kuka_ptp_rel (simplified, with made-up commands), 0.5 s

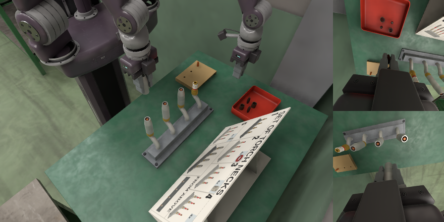R joints -20 3 29 116 0 32 20, 338 -86 1102, 0 0 -100, 0 -100 0, 25. L joints 5 40 15 88 0 37 -5, 499 226 1022, -1 0 -100, -1 -100 0, 9. Torso joints 839. Base. Camera 714 -365 1581, -43 42 -80, 74 67 -5

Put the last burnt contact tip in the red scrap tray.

R: PTP_REL {A1 0.00, A2 -0.13, A3 0.03, A4 0.14, A5 0.00, A6 -0.07, A7 0.00}
R: GRIP(13.5)
L: PTP_REL {A1 7.07, A2 19.67, A3 -4.37, A4 -19.99, A5 0.01, A6 4.64, A7 -7.09}
L: GRIP(6.4)
